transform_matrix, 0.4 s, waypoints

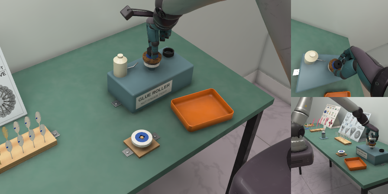R 612 62 145, 0 1 -100, 92 -39 -1, 24, tips 15 20 124, 15 74 126, 6 44 74, -10 40 66, -21 39 59. Camera -166 581 791, 63 -41 -66, -51 -86 4
matrix: 0.395 0.919 -0.002 0.612 0.919 -0.395 0.011 0.062 0.010 -0.006 -1.000 0.145; gripper: 0.024; thumb: 0.015 0.020 0.124; index: 0.015 0.074 0.126; middle: 0.006 0.044 0.074; ring: -0.010 0.040 0.066; little: -0.021 0.039 0.059

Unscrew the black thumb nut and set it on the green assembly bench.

matrix: 0.597 0.802 0.000 0.612 0.802 -0.597 0.005 0.062 0.004 -0.003 -1.000 0.145; thumb: 0.015 0.020 0.125; index: 0.015 0.073 0.126
